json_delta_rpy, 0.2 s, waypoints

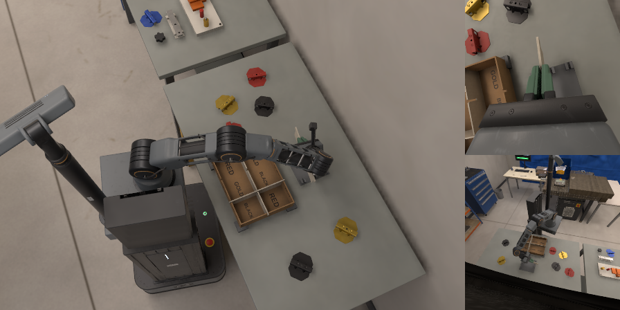R 88 -568 113, 74 6 -67, 8 -100 0, 3. Base. Camera -542 -162 1613, 38 -8 -92, -18 -98 2

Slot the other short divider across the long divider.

{"arm": {"position": {"x": -3.9, "y": 24.2, "z": 5.1}, "rotation": {"roll": 0.0, "pitch": 0.5, "yaw": -11.3}, "grip": 0.00}, "base": {"forward": -0.1, "left": 0.0, "turn_left": 0.0}}
